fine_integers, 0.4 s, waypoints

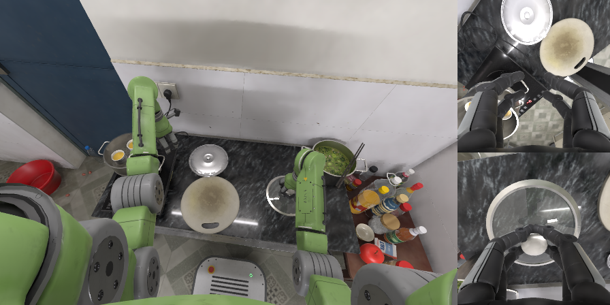R 447 -213 904, 0 -1 -100, 9 100 -1, 0, tips 19 -5 145, 18 4 145, -18 17 146, -18 -16 146. L 523 306 1061, -5 -6 -100, -69 -72 8, 31, tips 18 24 147, 18 -24 147, -18 -23 146, -18 24 147. Base. Camera 105 9 1676, 55 7 -83, 12 -99 0
44658,-21305,90363,-1402,-31374,146,0,1874,-498,14531,1842,445,14513,-1842,1726,14572,-1842,-1616,14551,52277,30639,106103,28464,-11477,-349,3111,1799,2353,14668,1842,-2359,14677,-1842,-2337,14643,-1842,2419,14688,0,0,0

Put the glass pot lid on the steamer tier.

48832,-8831,99948,-1391,-31370,56,28,1849,1971,12948,1842,-2845,12126,-1842,-1927,12397,-1842,1890,12472,52261,30681,106105,28458,-11476,-338,3144,1800,2342,14668,1842,-2392,14685,-1842,-2370,14652,-1842,2458,14649,6,2,1
